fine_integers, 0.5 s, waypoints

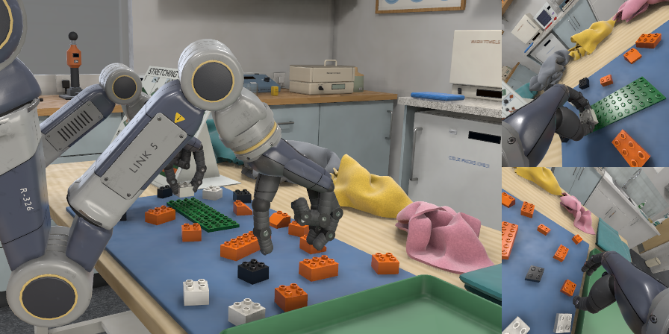R 432 -279 98, 1 0 -100, 99 -13 1, 52, tips 15 13 124, 24 80 125, 6 80 125, -10 40 66, -21 40 60. L 485 170 58, 4 0 -100, -100 -7 -4, 20, tips 15 -29 124, 24 -63 125, 7 -63 125, -11 -44 56, -22 -42 51. Base. Camera 44 -829 338, 50 84 -22, 86 -51 2
43164,-27889,9801,23548,20726,48,5201,1527,1317,12440,2375,8029,12534,647,8006,12510,-1003,4024,6618,-2079,3951,5969,48503,17047,5784,-22819,21209,-415,1956,1464,-2852,12443,2356,-6271,12522,683,-6346,12541,-1064,-4364,5586,-2218,-4153,5136,0,0,0

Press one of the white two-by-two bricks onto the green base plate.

43125,-27820,9879,23462,20834,19,5233,1542,1339,12449,2376,8040,12558,643,7932,12521,-1029,4047,6638,-2130,3945,5955,49883,16237,4584,-22104,21885,-597,555,1688,-5199,11662,2202,-5108,12137,545,-5229,12111,-990,-4276,5649,-2183,-4131,5177,27,4,3
